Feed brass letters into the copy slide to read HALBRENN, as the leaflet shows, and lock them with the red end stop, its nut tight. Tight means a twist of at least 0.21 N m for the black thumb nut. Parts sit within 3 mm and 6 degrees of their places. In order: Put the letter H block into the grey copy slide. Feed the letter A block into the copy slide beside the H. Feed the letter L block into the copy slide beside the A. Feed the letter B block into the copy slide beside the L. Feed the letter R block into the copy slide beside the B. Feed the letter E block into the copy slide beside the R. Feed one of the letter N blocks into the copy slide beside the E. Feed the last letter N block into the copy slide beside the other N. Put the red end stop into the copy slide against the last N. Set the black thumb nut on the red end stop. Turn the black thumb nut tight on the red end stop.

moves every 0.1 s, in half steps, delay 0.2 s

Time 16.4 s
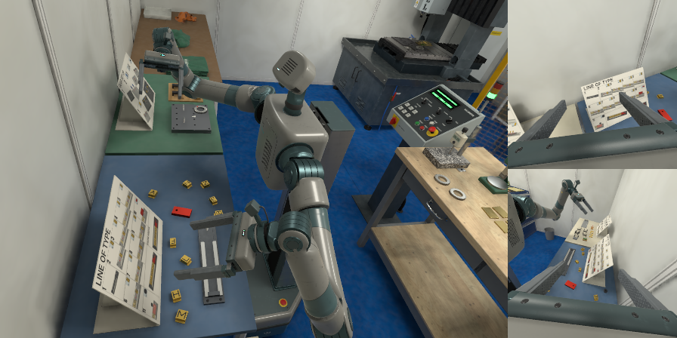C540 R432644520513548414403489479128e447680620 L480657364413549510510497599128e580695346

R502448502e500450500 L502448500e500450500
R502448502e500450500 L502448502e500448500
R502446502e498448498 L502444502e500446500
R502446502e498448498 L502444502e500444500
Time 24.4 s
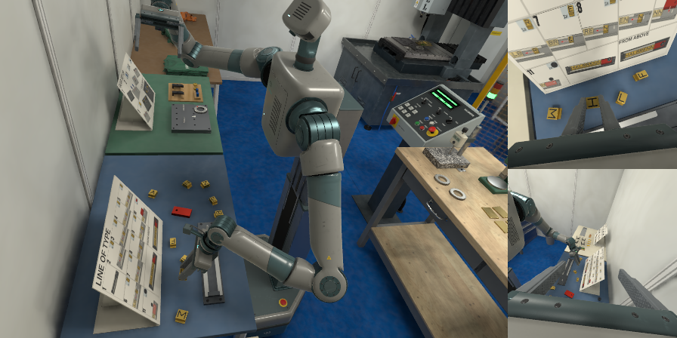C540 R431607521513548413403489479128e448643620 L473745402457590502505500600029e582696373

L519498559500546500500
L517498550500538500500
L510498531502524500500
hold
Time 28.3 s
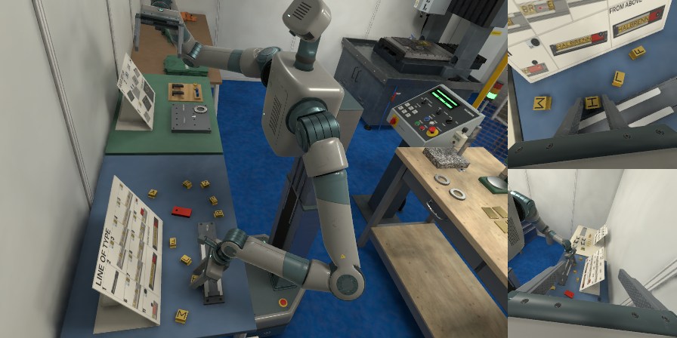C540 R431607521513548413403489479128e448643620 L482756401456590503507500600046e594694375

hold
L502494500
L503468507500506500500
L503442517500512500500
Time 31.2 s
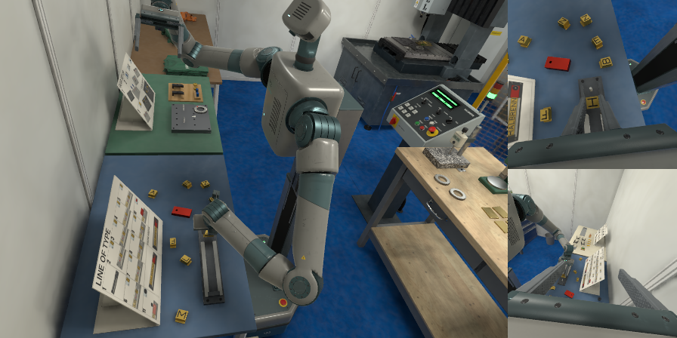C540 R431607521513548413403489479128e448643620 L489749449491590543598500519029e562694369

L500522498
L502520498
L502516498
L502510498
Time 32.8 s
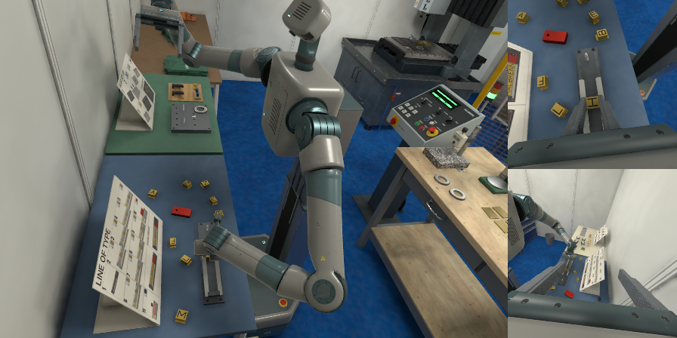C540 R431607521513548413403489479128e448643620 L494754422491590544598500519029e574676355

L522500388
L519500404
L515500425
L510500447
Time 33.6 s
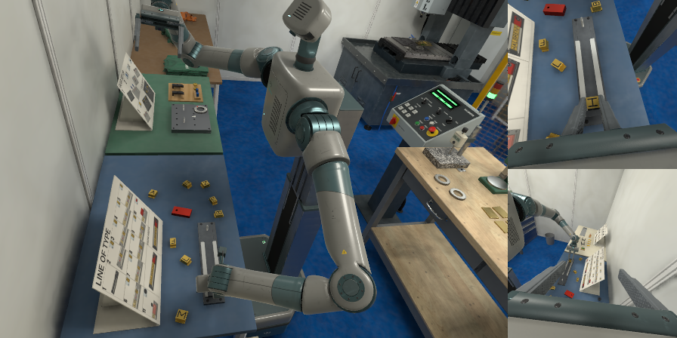C540 R431607521513548413403489479128e448643620 L499754395492590544598500519029e580658347

hold
L501500496498500500517
hold
hold
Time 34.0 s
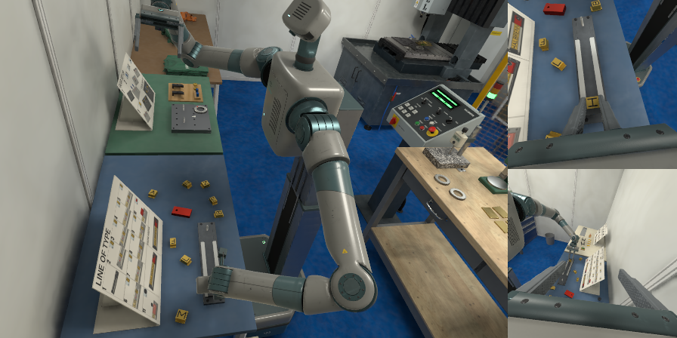C540 R431607521513548413403489479128e448643620 L500754394492590543598500519047e581658347

hold
hold
hold
hold
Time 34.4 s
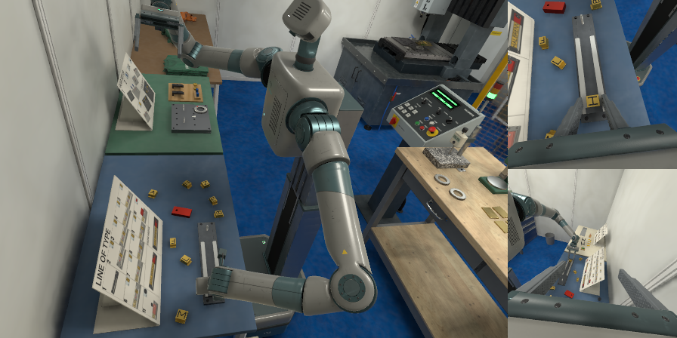C540 R431607520513548413403489479128e448643620 L499754394492590543598500519046e580658347

hold
L504498503
hold
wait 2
R498524498504510501460 L500480500
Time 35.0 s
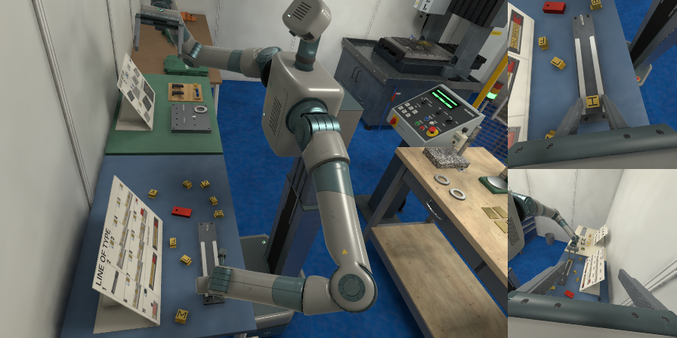C540 R431607520513548413403489479128e448643620 L500754394492590543598500519046e581658347

R496550491506522501460 L499460496502500500500
R492572486510532502460 L491438482504500501500
R492578486510536502460 L483432470508500502500
R490582488510538500478 L477440459510500502500
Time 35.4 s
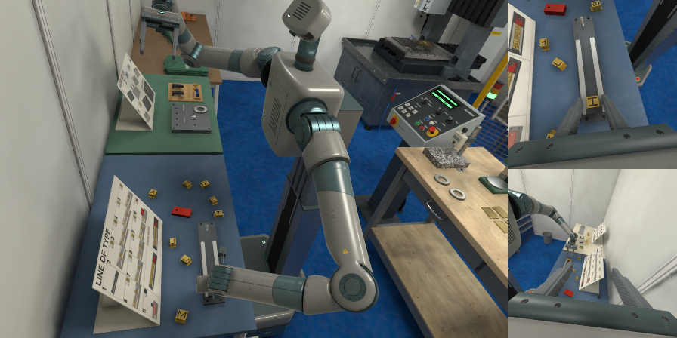C540 R431612519506551414402489486074e451646624 L499750393492590543598500519046e581654345

R490584488511538498500 L474456456512500502500
R491584486511538498500 L481474470
R491582486511538498500 L491488486
R490582488511538498500
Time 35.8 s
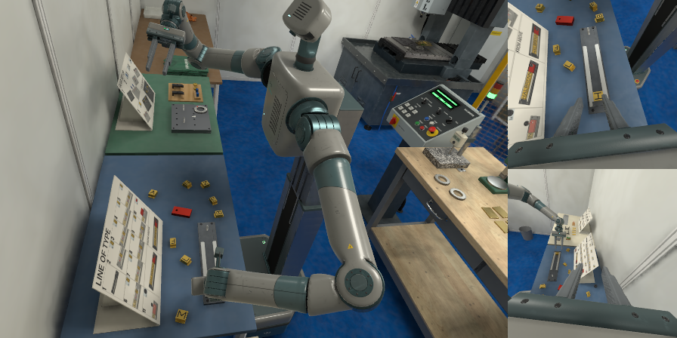C540 R429626517487556418401490508046e457649629 L495741387491587548598500519046e580650343

R492582490511538498500
R492584490511538496500
R494584489509538496500
R494584489509538494500
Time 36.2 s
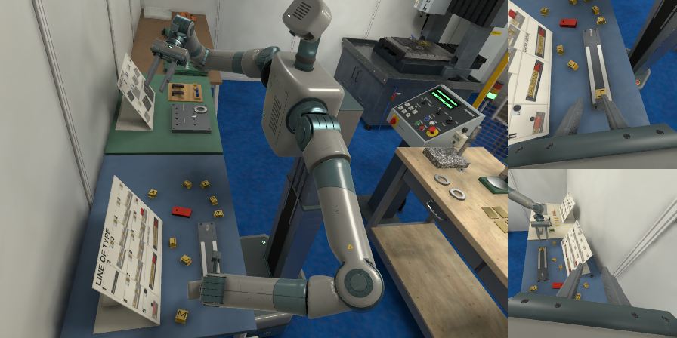C540 R426641514470562427405490530046e458653629 L495740386491587549598500519046e580650343

R494584489509538494500
R494584491509538494500 L502498500
R492584490510540492500
R492584490508540491500
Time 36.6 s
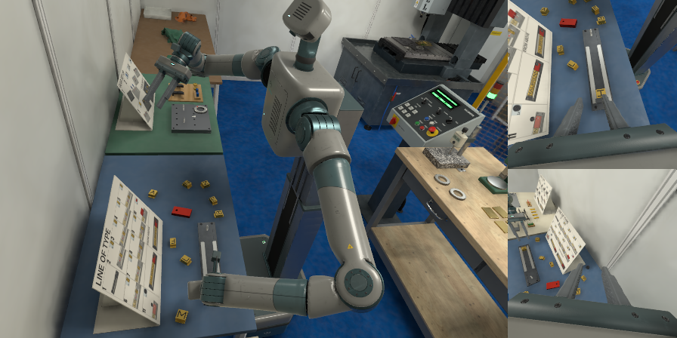C540 R425656512457567439414491550046e456660622 L495740385491587549598500519046e579650343

R494584491508540491500
R498584491508538491500
R500582492506538491500
R500584492506540491500e495540444
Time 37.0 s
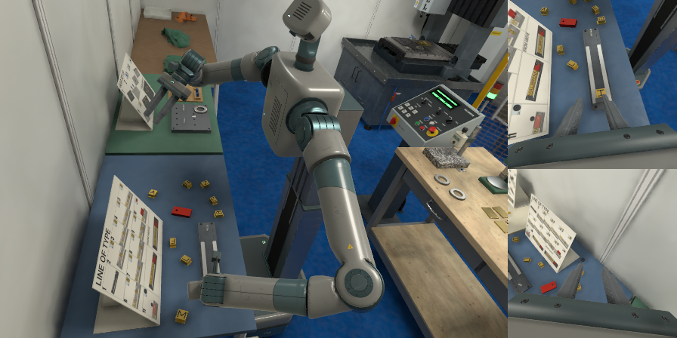C540 R423672510448572454428492569046e454670611 L495740385491587549598500519046e580650343

R500584492504540489500e486518455
R497584493504540489500e479498463
R499584494504540489500e477494463
R500584492504540489500e475492461
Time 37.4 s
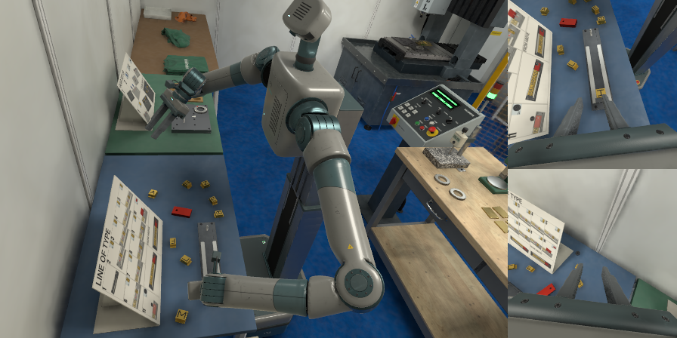C540 R423687508443576469446494584046e453675602 L495740385491587549598500519046e580650343

R500584492502538490500e479492459
R500586490500538488500e479492459
R500586492500540488500e479492459
R502588490498540487500e480494457
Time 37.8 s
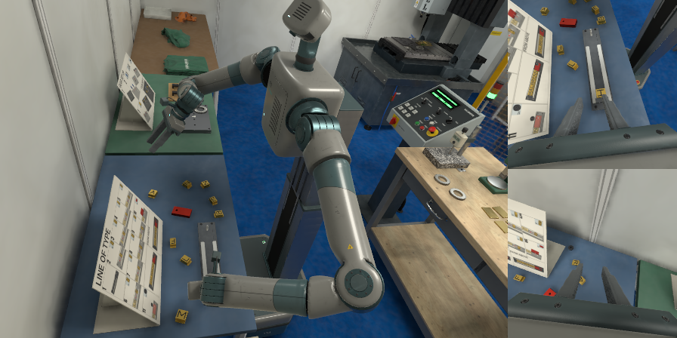C540 R422702506443581484467495594046e449674595 L495740385491587549598500519046e580650343

R502590490498540489500e480494455
R502594490496540489500e484496456
R502596490496540489500e484496456
R502604488496538487500e484494454
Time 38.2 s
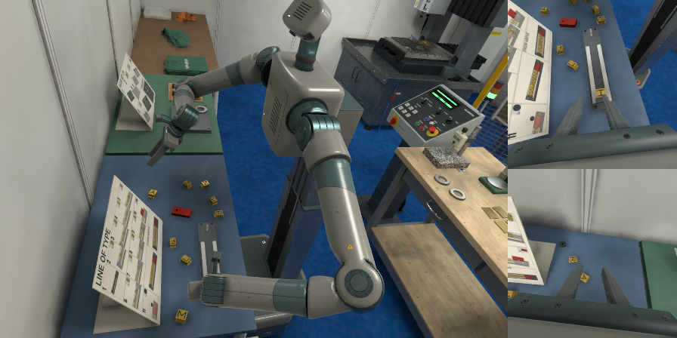C540 R422718503446584497491497600046e446673587 L495740385491587549598500519046e580650343

R502612490496536489500e485494452
R502610492496530491500e495506462
R503602496497520495500e509524475
R504568499496510497500
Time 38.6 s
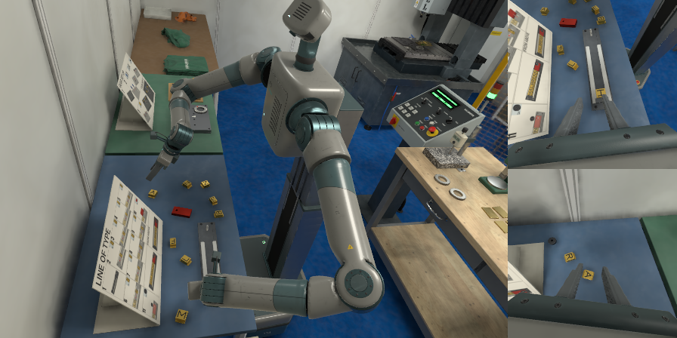C540 R422736501453588508514499599046e444673580 L495740385491587549598500519046e580650343

hold
R502506500
hold
hold
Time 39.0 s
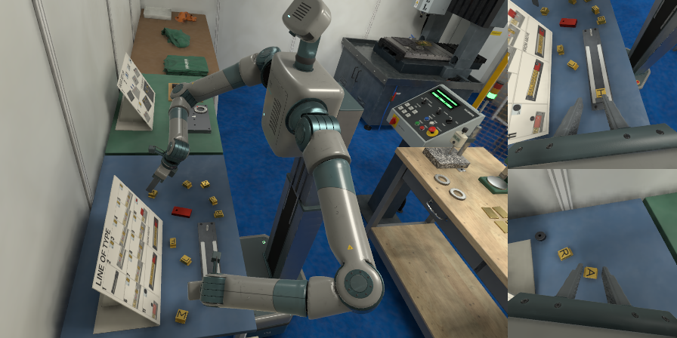C540 R422748501455589510521500598046e445676578 L495740385491587549598500519046e580649343

hold
hold
R501496504
R503496505
hold
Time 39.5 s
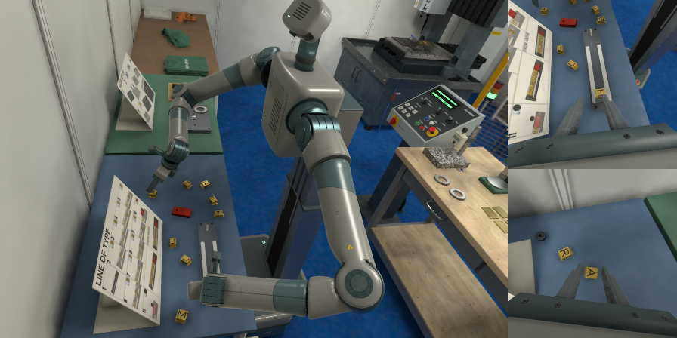C540 R422748500455589509520500598046e445676578 L495740385491587549598500519046e580650343

hold
hold
R502514500
R500530500
R500540500
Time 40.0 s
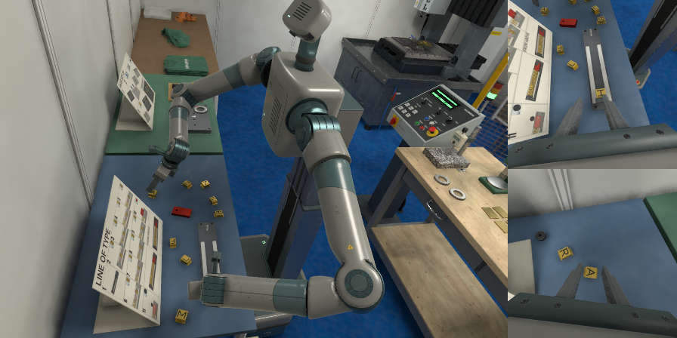C540 R422748501455589509520500598046e445676578 L495740385491587549598500519046e580650343

R500540502500502500500
R502530502
R502520502
R502510502
